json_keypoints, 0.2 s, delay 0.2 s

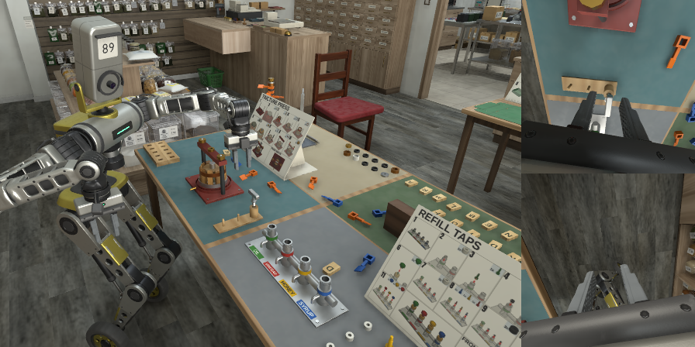R 326 -419 182, 0 0 -100, -62 -79 0, 38. L 551 57 191, 6 -7 -100, 77 64 0, 36. Base. Camera 960 -1083 817, -25 84 -48, 96 29 0
{"right": {"points": [325.9, -418.2, 302.4, 344.2, -395.8, 182.3, 308.0, -441.7, 182.5]}, "left": {"points": [544.6, 64.6, 310.6, 573.1, 74.6, 191.1, 529.9, 38.4, 191.0]}, "base": [0.0, 0.0, 0.000]}

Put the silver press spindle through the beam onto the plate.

{"right": {"points": [326.0, -418.4, 302.3, 344.2, -395.9, 182.3, 308.0, -441.8, 182.4]}, "left": {"points": [585.3, 31.1, 274.5, 615.5, 41.2, 155.4, 576.4, 0.8, 155.3]}}
